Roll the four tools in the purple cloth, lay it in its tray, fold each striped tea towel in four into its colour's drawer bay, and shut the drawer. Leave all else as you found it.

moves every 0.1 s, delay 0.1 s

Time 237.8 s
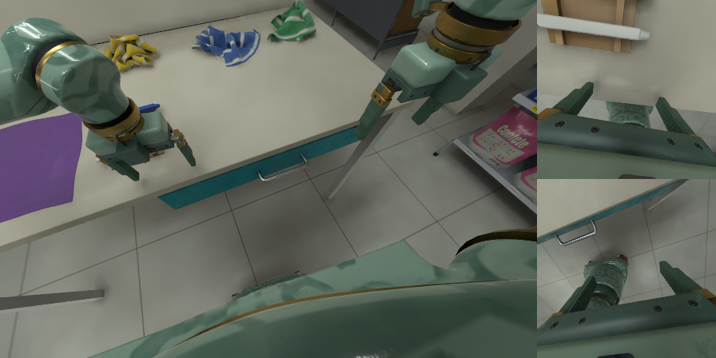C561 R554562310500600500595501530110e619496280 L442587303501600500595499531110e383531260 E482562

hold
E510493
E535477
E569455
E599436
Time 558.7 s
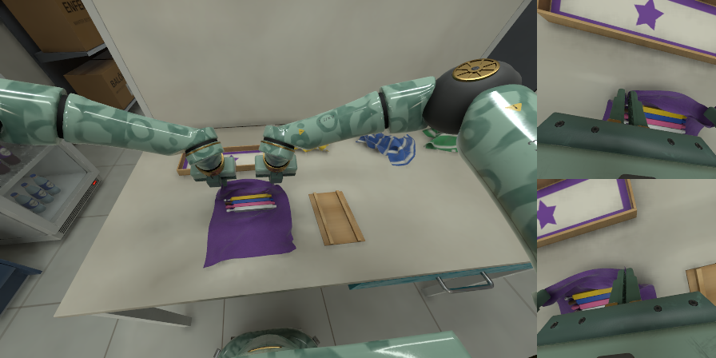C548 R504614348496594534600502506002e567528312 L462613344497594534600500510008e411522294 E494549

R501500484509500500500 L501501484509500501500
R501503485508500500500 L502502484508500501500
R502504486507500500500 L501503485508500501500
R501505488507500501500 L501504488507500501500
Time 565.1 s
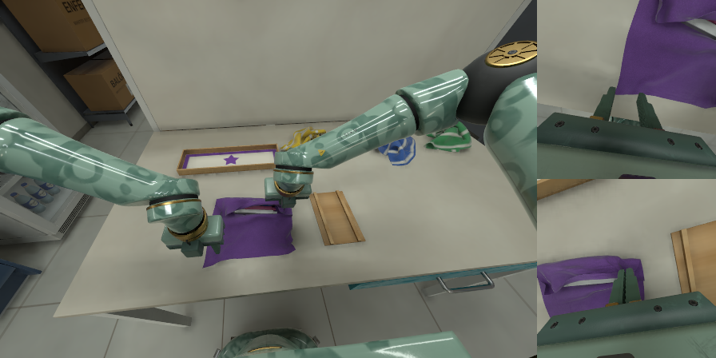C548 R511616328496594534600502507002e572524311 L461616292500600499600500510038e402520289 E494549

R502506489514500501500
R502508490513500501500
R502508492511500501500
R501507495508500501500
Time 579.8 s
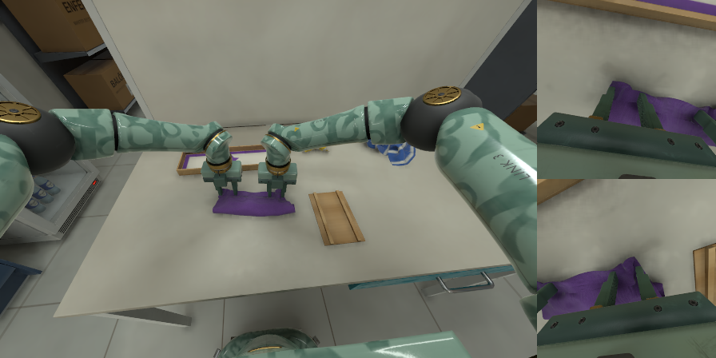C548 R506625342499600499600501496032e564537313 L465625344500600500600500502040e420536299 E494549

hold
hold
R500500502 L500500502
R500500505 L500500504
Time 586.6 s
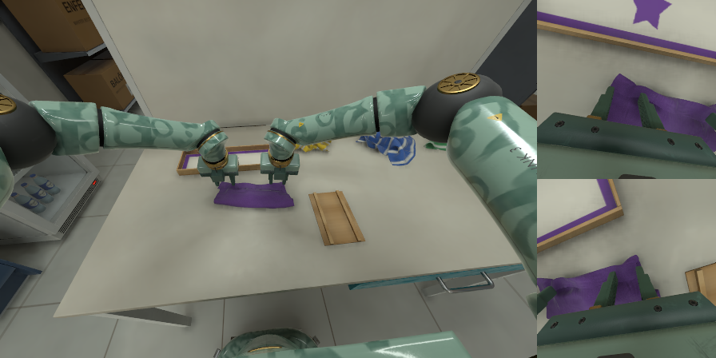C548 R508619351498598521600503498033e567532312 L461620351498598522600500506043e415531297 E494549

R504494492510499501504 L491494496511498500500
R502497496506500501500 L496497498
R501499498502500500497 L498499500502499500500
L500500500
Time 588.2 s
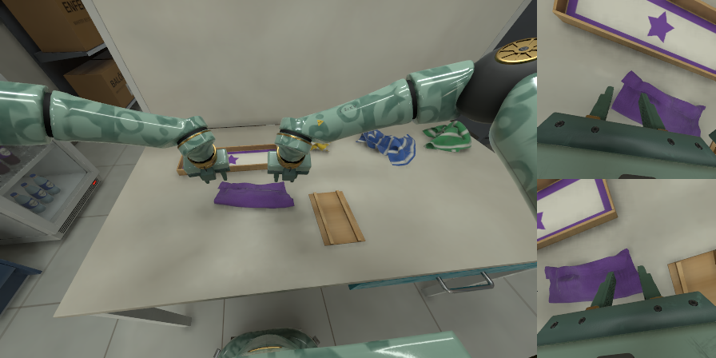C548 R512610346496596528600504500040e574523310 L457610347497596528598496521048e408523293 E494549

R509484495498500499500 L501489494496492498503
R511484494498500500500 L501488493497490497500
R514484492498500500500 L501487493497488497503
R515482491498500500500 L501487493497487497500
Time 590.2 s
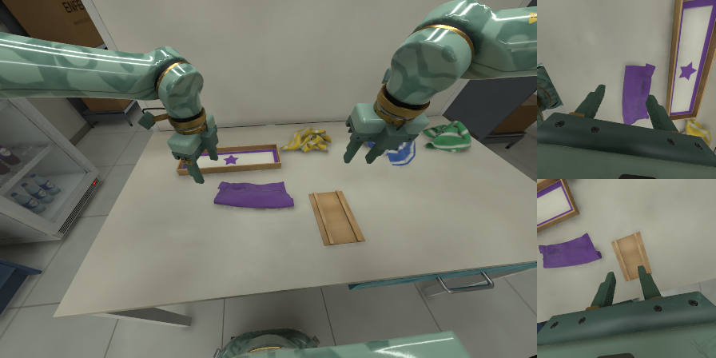C548 R551570326497598518600503500040e613504281 L459584332500600503522497598072e405512288 E494549

R514488493e513507489 L501493496499489500500
R512490494e511509492 L501495496499491500500
R510492495499500500500e508507494 L500496497499493500505
R507493497e505505496 L500497498499495500500
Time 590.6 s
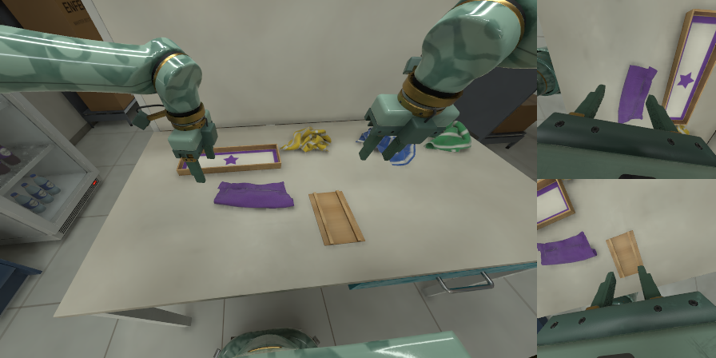C548 R557565323497598517600503500040e619507275 L460582331500600501505499600077e405510287 E494549

R504495498e503503498 L500498498499497500497
R502498499e501503500
L500499499500499500500
hold
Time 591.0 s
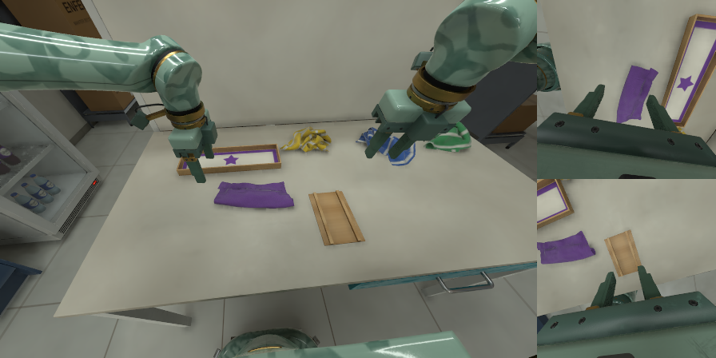C548 R558564323497599517600503500040e620508274 L460581330500600500503500600074e405510287 E494549

hold
hold
L500500500
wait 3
R500501499 L500501499
R500507500e502514505 L500507500e498508502
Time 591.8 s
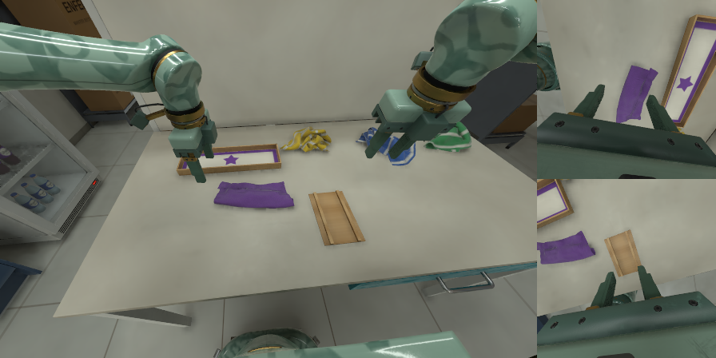C548 R558563323498599517600503500040e620508275 L460581330500600500502500600074e405510287 E494549

R500515500e504527508 L500516500499500500500e496518505
R501522501e504533509 L500523501e495525507
R500521501499500500500e503530508 L500522501e495523506
R500520500e502529508 L500520499e495523506
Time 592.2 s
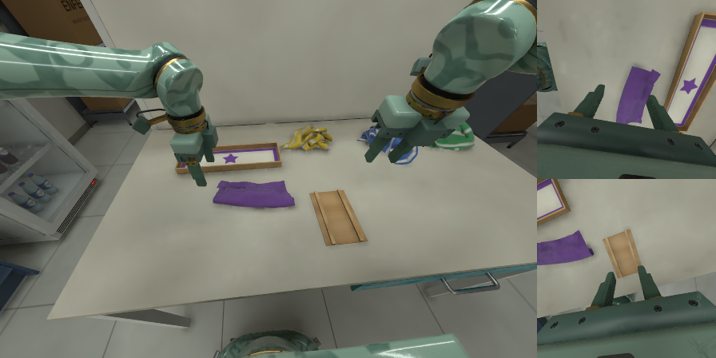C548 R558566321498599517600503500040e621514275 L460584329500600499502501600074e404513287 E494549

R500520499e502528507 L500519499e495523506
R500520499e502527507 L500519500e494522507
R500518500e502526507 L499518500e494521506
R500516500e502525506 L500517499e495520505
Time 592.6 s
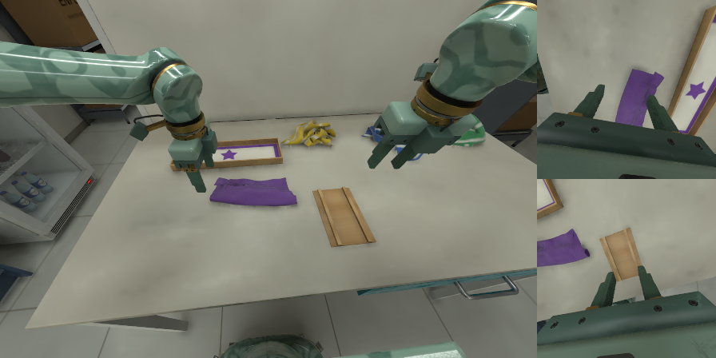C548 R559566317498599516600502500040e623517274 L461584325500600499502501600074e402514286 E494549

R500517499e502524506 L500517499e496520506
R500517499e501523506 L500516499e496520506
R500517499e502525507 L500517500e496520507
R500518499e502528508 L500518499e495523507
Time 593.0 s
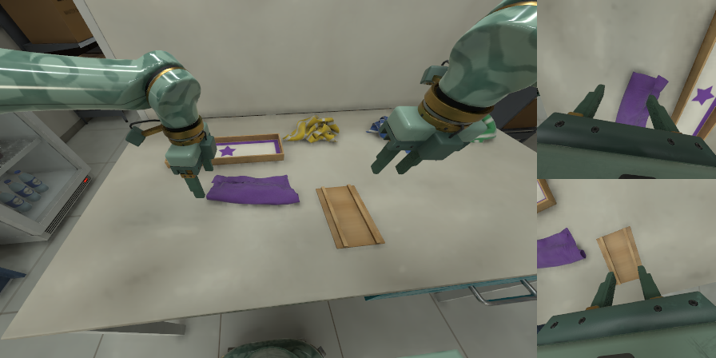C548 R559565313498599516600502500040e625521273 L461584320500600499502501600074e400516285 E494549

R500517499e502527507 L500516499e494522506
R500513498501500500500e501525507 L500512499e495520506
R500507498e501521506 L500506498501500500500e496515504
R500501499e500512505
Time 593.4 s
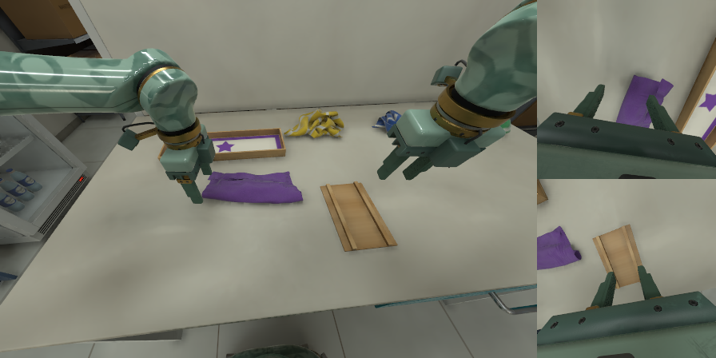C548 R560563308498599517600503500040e626523271 L461581315500600499502501600074e398516282 E494549

Re500502502
R500500498 L500500499
hold
hold
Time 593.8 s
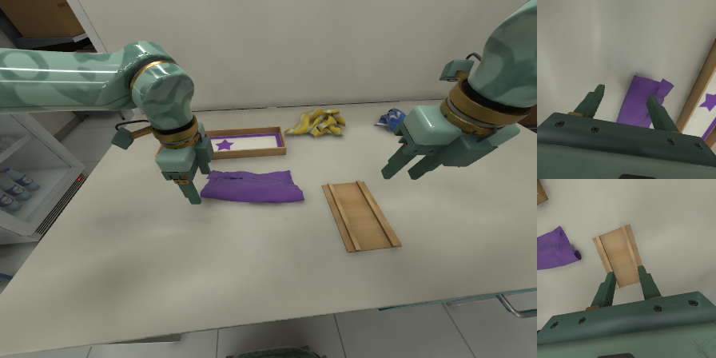C548 R560562307497598517600503500040e626523271 L461580315500600500502500600074e398515282 E494549

B501496500
B504484500
B507469500
B509457500
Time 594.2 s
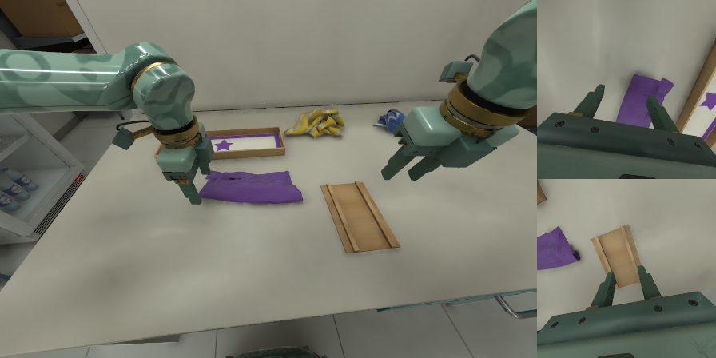C548 R560562307498599517600502500040e627523271 L462580315500600500502500600074e399515282 E494549

B510453500
B510458500
B507469500
B503484500
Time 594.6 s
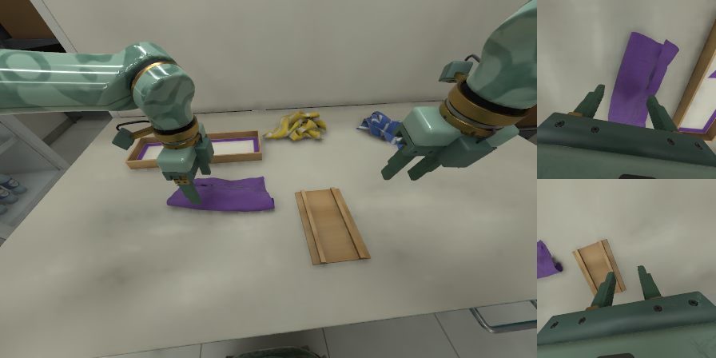C548 R559563307497599517600503500040e626523271 L461580315499600500502500600074e399515282 E494549

hold
hold
hold
hold
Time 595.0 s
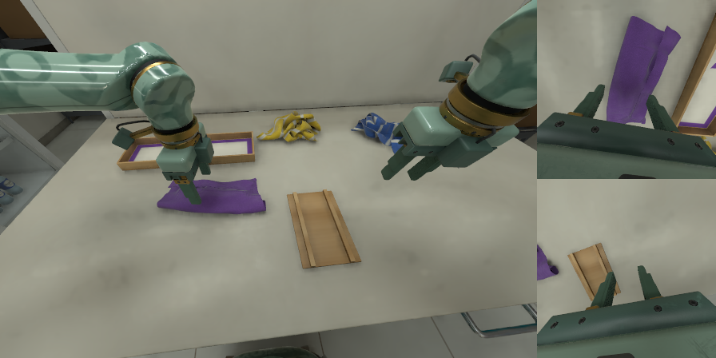C548 R560562307498599517600503500040e626523271 L462580315500600500502500600074e399515282 E494549

hold
hold
hold
hold
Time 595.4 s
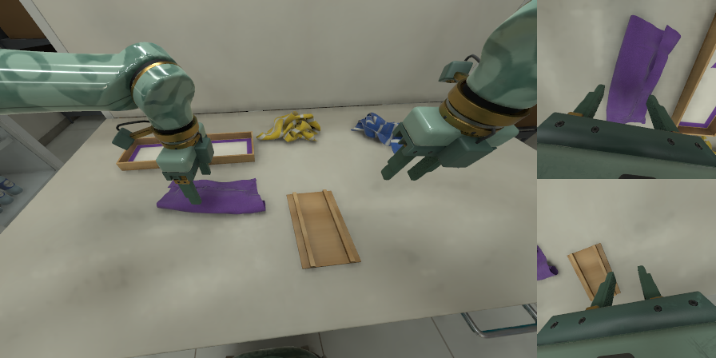C548 R560562307498599517600503500040e626523271 L461580315500600500502500600074e398515282 E494549

L497502499
L493505498500501500500
L489508498500502500500
L487510498
L486511498500502500500
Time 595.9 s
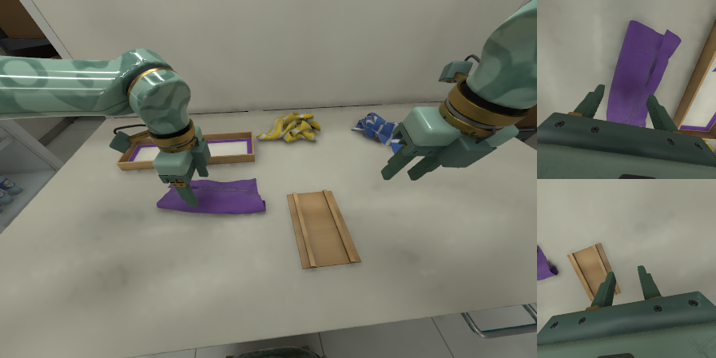C548 R560562307497599517600503500040e626523271 L459582314500600500503500600074e396517281 E494549

L486512498500502500500
L486511498501502500500
L488510499501502500500
L491507499
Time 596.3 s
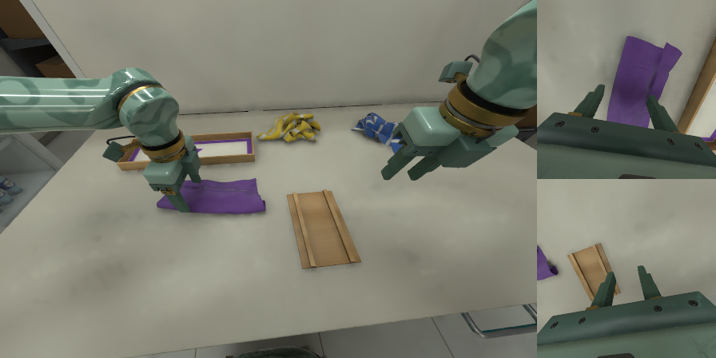C548 R560562307497599517600503500040e626523271 L453587314500600500506500600074e391519278 E494549

L494505499
hold
hold
hold
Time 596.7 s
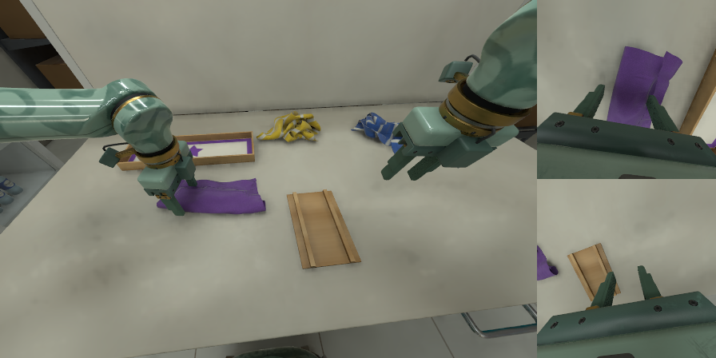C548 R560562307497599517600503500040e626523271 L450590314500600501507499600074e389521277 E494549

L500500500
L500501500
L500503500
L500503500500501500500
L500504500
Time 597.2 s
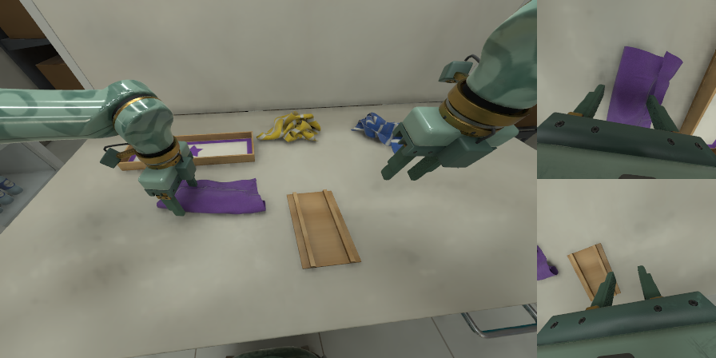C548 R560562307497599517600503500040e626523271 L450591314500600501507499600074e390521277 E494549

L501504500
L501505499
L500505499
L500505499
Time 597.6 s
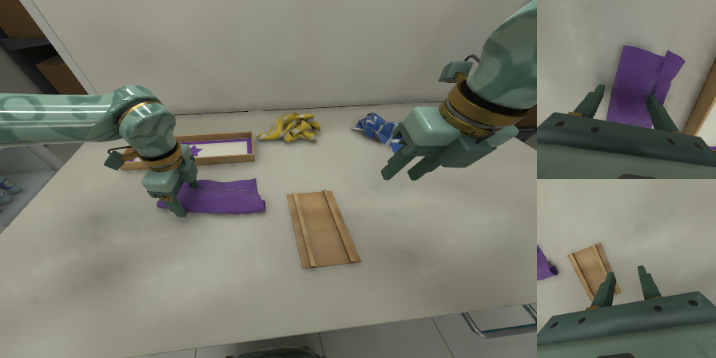C548 R560562307497599517600503500040e626523271 L450593314500600501508499600074e390522278 E494549

L499504499
L499504499
L500503499
L500502499
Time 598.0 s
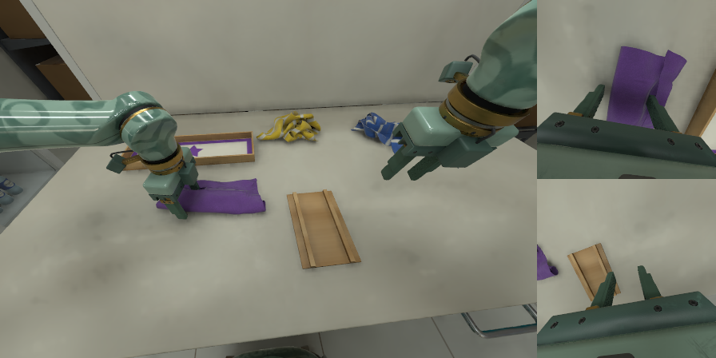C548 R560562307497599517600503500040e626523271 L450594314500600501508499600074e390523278 E494549

L500499499
hold
hold
hold
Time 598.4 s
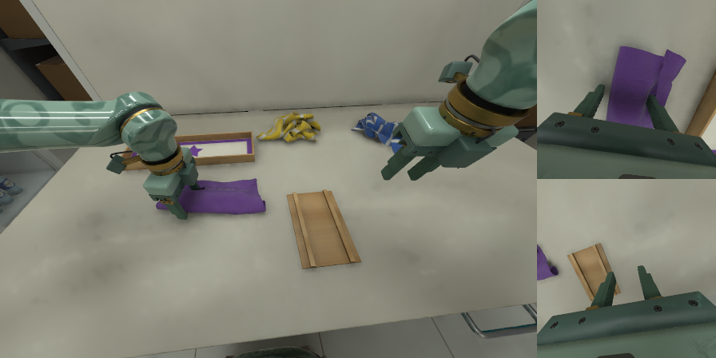C548 R560562307497599517600503500040e626523271 L450594314500600501508499600074e390523278 E494549

hold
L500500500
hold
L500501500
L500501500
L501502501499500499500
L501502502
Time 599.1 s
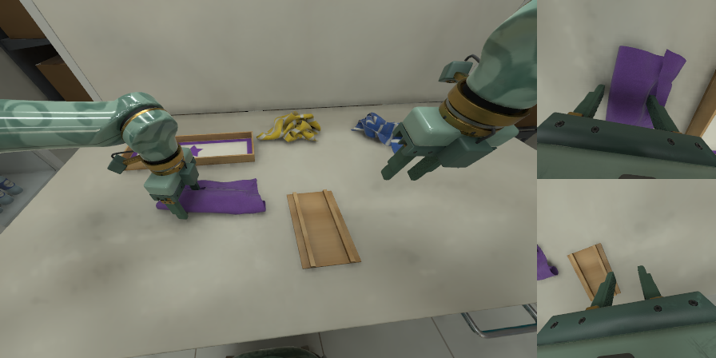C548 R560562307497599517600503500040e626523271 L450595314500600501508499600074e390523278 E494549

L500501503
L500499504
L500498506
L501499507
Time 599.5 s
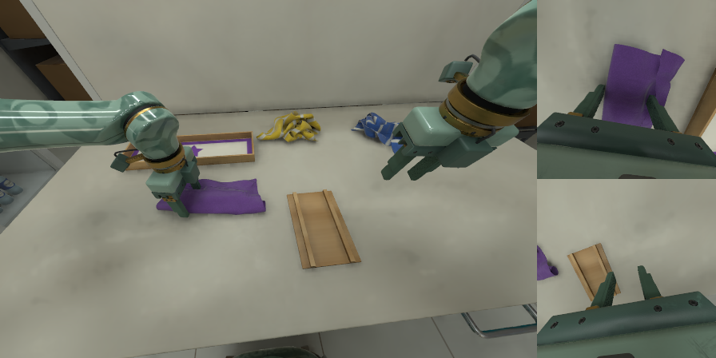C548 R560562307498599517600503500040e626523271 L450595316501600500508500600074e391524279 E494549

L501500508
L501500508
L500499508
L500499509
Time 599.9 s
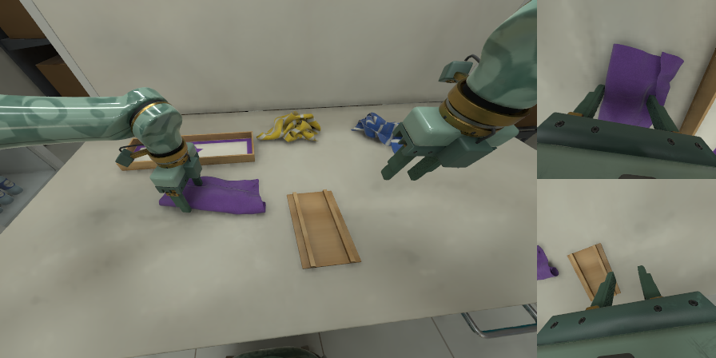C548 R560562307498599517600503500040e626523271 L451595319501600500508500600074e392524280 E494549

L501500509
L501500508
L501500506
L500499505
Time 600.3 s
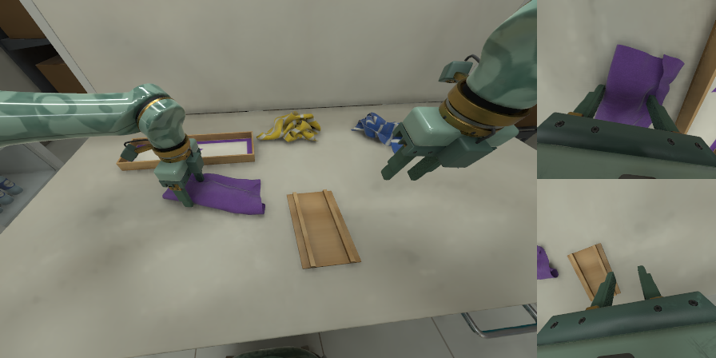C548 R560562307498599517600503500040e626523271 L451595323501600500508500600074e394524282 E494549

L500499504
hold
hold
hold
L500499501500500500505
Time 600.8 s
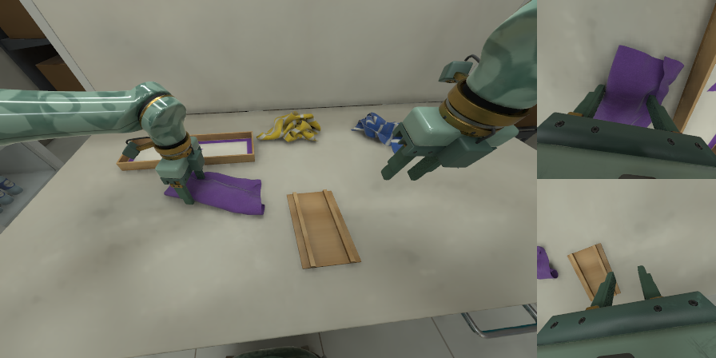C548 R560562307498599517600503500040e626523271 L451595325501600500508500600074e395524282 E494549

L500500502500500501514
L501500503
L501499504501501500510
L501499505
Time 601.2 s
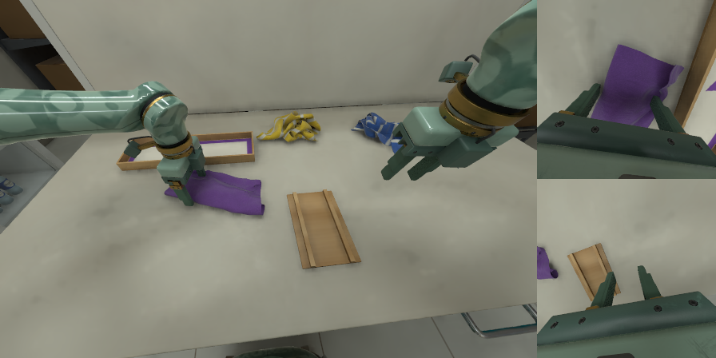C548 R560562307498599517600503500040e626523271 L451595325500600500508500600088e396524283 E494549

L501499506501501500509
L501499505
L501499504500501500503
L501500503500501500500
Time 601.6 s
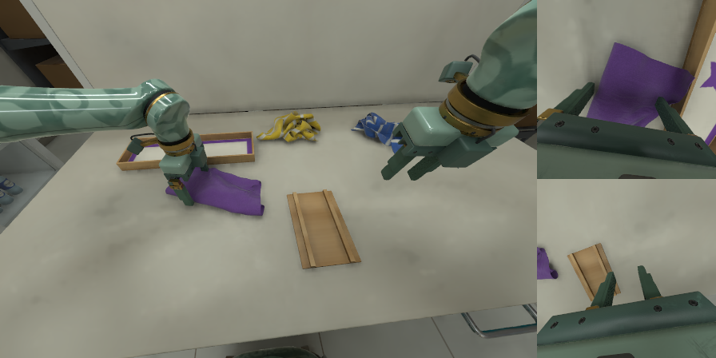C548 R560562307498599517600503500040e626523271 L452595328500600501509499600107e397524283 E494549

L501500502
hold
L500499500
hold
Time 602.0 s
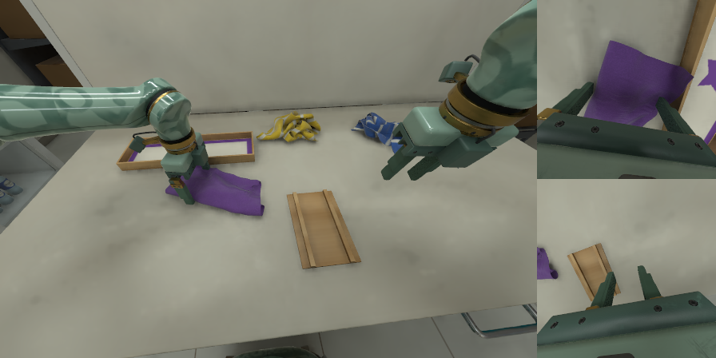C548 R560562307497599517600503500040e626523271 L452595329500600501510499599110e398524284 E494549

hold
L503498498499502500500
L507497496497503500500
L510497494495504500500
L512496493495504499500
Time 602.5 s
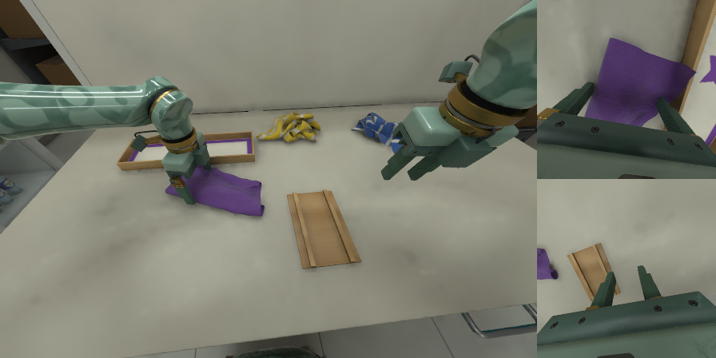C548 R560562307498599517600503500040e626523271 L454595328500600498513502599110e400524285 E494549

L514496493495504499500
L515497492495504499500
L518498491495504499500
L519498491495503499500
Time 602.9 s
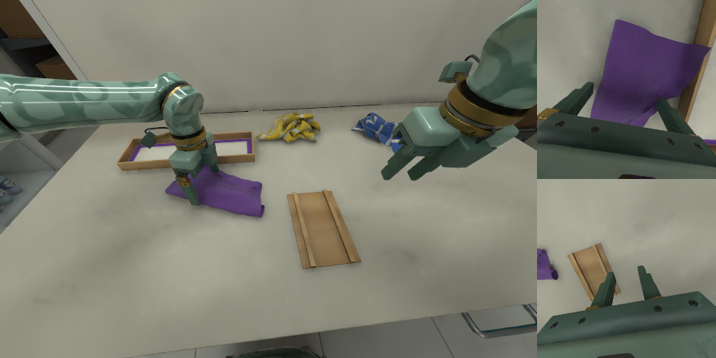C548 R560562307498599517600503500040e626523271 L459593326501600491519509598110e403523287 E494549

L520498492496502499500
L521498494497501500500
L522498495498500500500
L523498496498500500500
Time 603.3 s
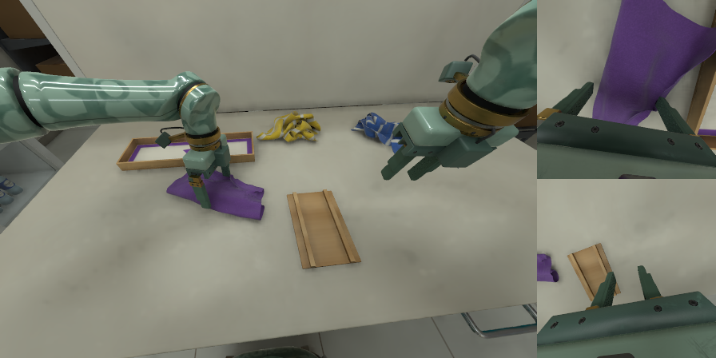C548 R560562307498599517600502500040e626523271 L467593322501599485522514597110e409524290 E494549

L522498497499499500500
L520499498500498500500
L519500499500498500500
L520500499500497500500
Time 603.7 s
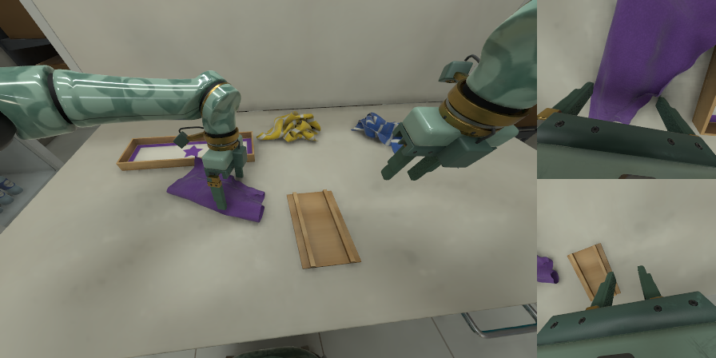C548 R560562307498599517600503500040e626523271 L477592321501599483520516597110e416524293 E494549

L520499501500497500500
L519499503501497500500
L516499504
L512500504500498500500
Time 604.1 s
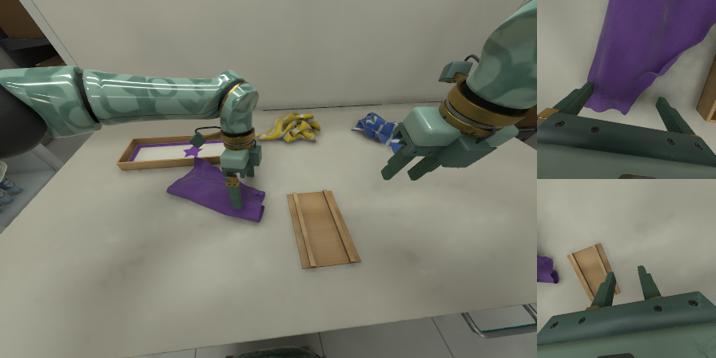C548 R560562307498599517600503500040e626523271 L485592322501599483516516597110e423525295 E494549

L506500502
hold
hold
L499493500502501500500
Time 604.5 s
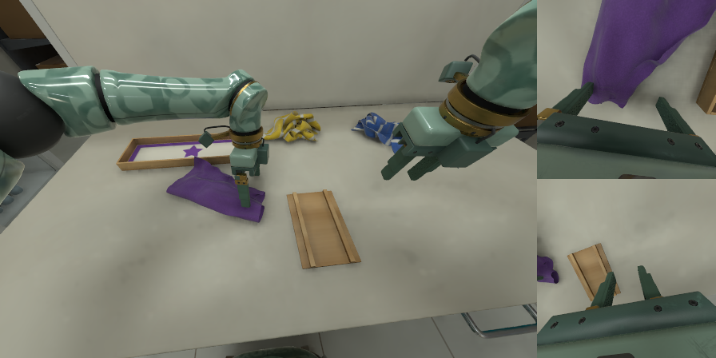C548 R560562307498599517600503500040e626523271 L488593323502599483514517598110e427525295 E494549

L498486500504501500494
L496484500505501500500
L495486499505501500496
L491490498505502500500
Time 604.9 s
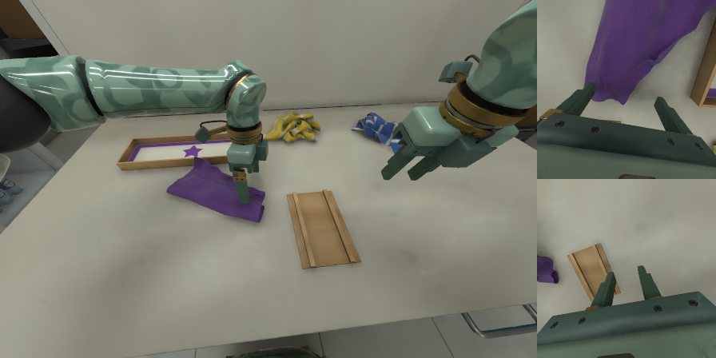C548 R560562307497599517600503500040e626523271 L487588323502599488516512598104e425522295 E494549

L487494498504503500495
L480496496504504500500
L475497495504505500494
L472497494503506500500
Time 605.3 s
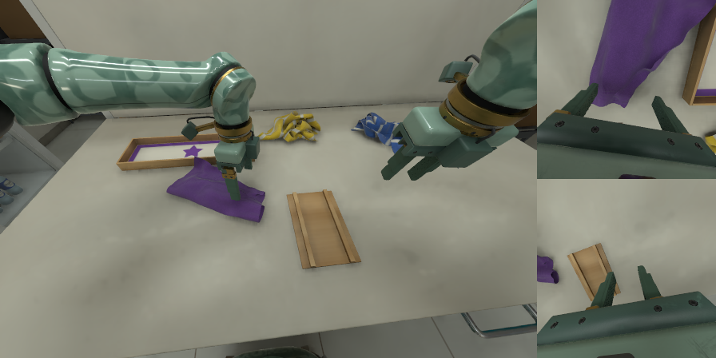C548 R560562307497599517600503500040e626523271 L482585322501600494520505598095e418519292 E494549

L471498494503506501497
L472499494503505501500
L476499495502505500500
L482499496501504500500
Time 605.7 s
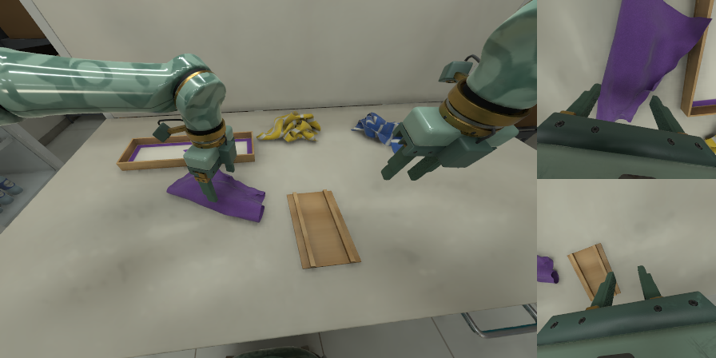C548 R560562307497599517600503500040e626523271 L470585320501600500528500596086e407518287 E494549

L488499497
hold
L499500499500500501503
L500500499
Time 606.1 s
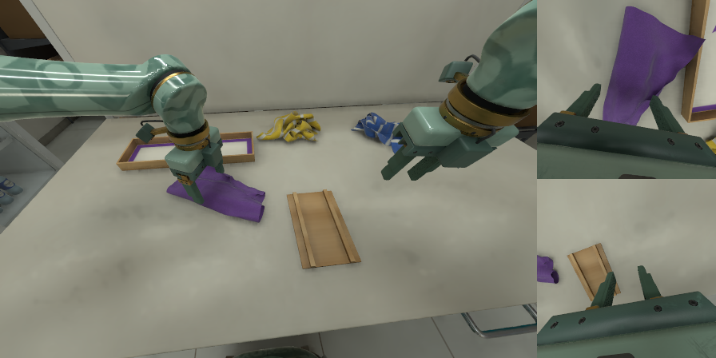C548 R560562307497599517600503500040e626523271 L464584319501600501531499595086e402517285 E494549

hold
hold
L500499500500500500503
L500499500500500500503
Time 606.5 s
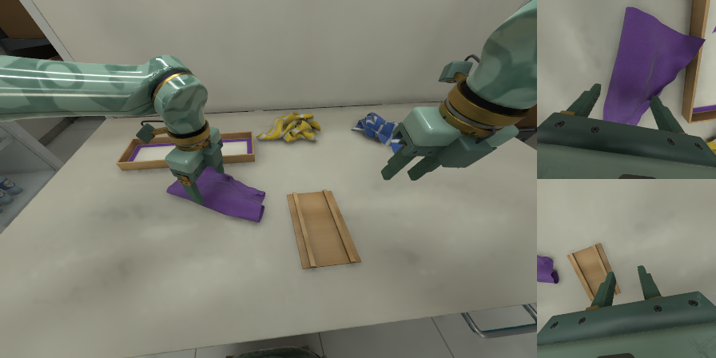C548 R560562307498599517600503500040e626523271 L464585319500600501531499595086e402517285 E494549

L500499499500500500495
L500500499
hold
hold
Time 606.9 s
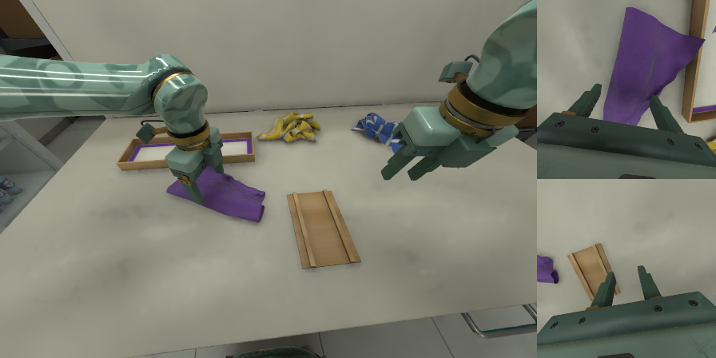C548 R560562307497599517600503500040e626523271 L464585319500600501531499595084e402517285 E494549

hold
L500500500500501500500
L500503501500502499505
L500505501
L500505501500501500500
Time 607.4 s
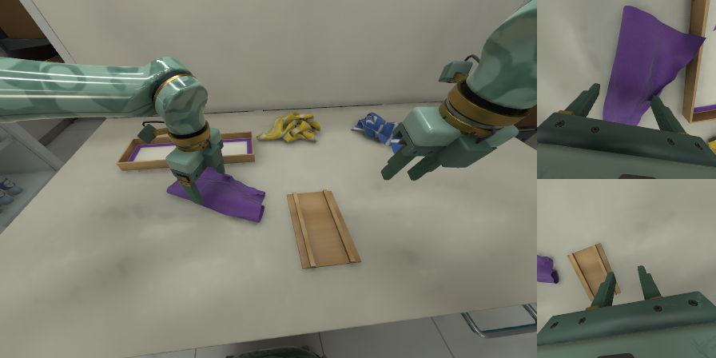C548 R560562307497599517600503500040e626523271 L464586320501600500533499594089e402518285 E494549

L500505501500501500500
L501505500500502500500
L500505500
L500505500500501500503
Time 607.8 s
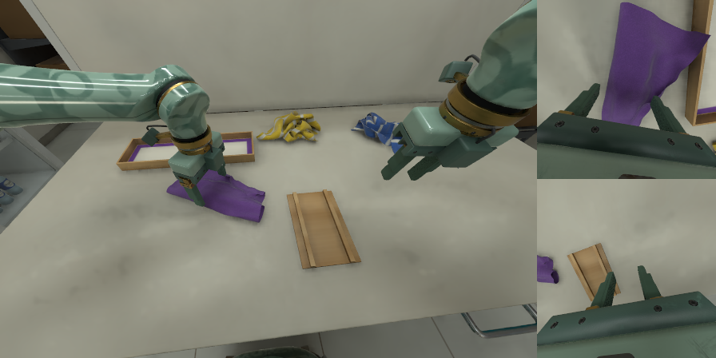C548 R560562307498599517600503500040e626523271 L465588320501600500535500594089e402519285 E494549

L500505500
L500505500500501500496
L500505500
L500505499
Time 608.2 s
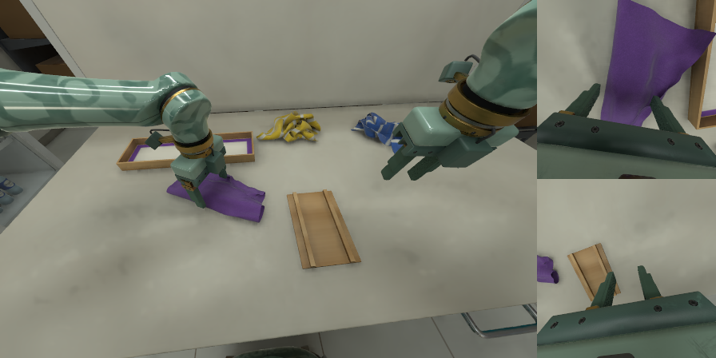C548 R560562307497599517600503500040e626523271 L464590320501600500536500593088e402520286 E494549

L500505499
L500505499
L500505500
L500506500
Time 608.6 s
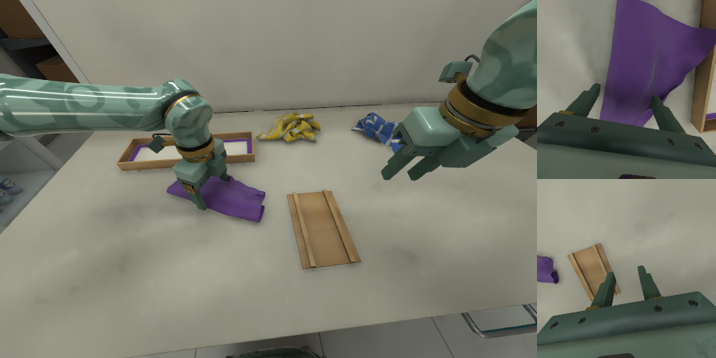C548 R560562307497599517600503500040e626523271 L465593320501600500536500593088e402522286 E494549

L500505499
L500504499
L500503499
hold
